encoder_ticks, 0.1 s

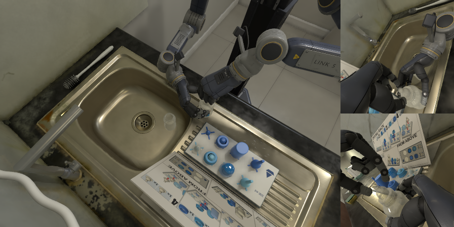R joints 20 13 -37 84 81 -60 2, 439 77 212, -36 90 -26, 93 38 0, 47, tips 16 13 124, 21 75 125, 4 77 125, -13 80 121, -28 75 109. L joints 46 89 -93 117 63 -59 43, 441 73 286, 0 0 -100, -82 57 0, 16, tips 15 -25 124, 15 -68 125, 6 -43 74, -10 -40 66, -21 -39 60. Torso joints 628. Base. Camera 748 197 835, -28 -30 -91, -66 75 -4
2281,2191,1632,3001,2973,1366,2074,47,16,13,124,21,75,125,4,77,125,-13,80,121,-28,75,109,2571,3056,993,3375,2767,1377,2539,16,15,-25,124,15,-68,125,6,-43,74,-10,-40,66,-21,-39,60,628,0,0,2048

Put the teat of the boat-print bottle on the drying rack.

2281,2191,1632,3001,2973,1366,2075,32,17,36,120,20,59,122,4,68,123,-13,77,121,-28,74,109,2571,3056,993,3375,2767,1376,2539,16,15,-25,124,15,-69,125,6,-43,74,-10,-40,66,-21,-39,59,628,0,0,2048
